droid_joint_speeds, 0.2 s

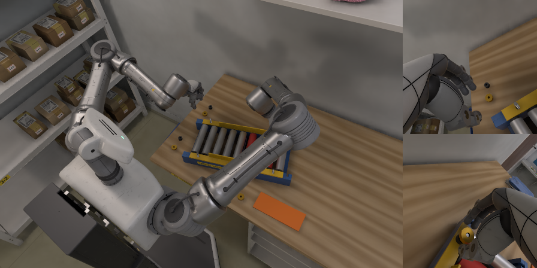R joints 109 49 -120 87 -96 75 -58, 669 -257 99, 0 1 -100, 44 -90 -1, 38, tips 14 24 134, 25 78 135, 7 78 135, -11 44 71. L joints 91 55 -82 136 62 -97 118, 560 110 180, 0 1 -100, -95 -31 0, 39, tips 14 -23 134, 26 -77 135, 7 -78 136, -11 -43 71. Torso joints 632. Base. Camera -41 -505 1103, 41 43 -80, 59 -80 -12

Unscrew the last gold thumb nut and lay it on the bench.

[-0.18, -0.34, 0.05, -0.74, 0.71, 0.78, 0.93, 0.64, 0.000, 0.000, 0.000, 0.000, 0.000, 0.000, 0.000, 0.000, 0.000, 0.000, 0.000, 0.000, 0.00, 0.00, 0.00, 0.00, 0.00, 0.00, 0.00, 0.63, 0.000, 0.000, 0.000, 0.000, 0.000, 0.000, 0.000, 0.000, 0.000, 0.000, 0.000, 0.000, 0.000, 0.000, 0.000, 0.00]
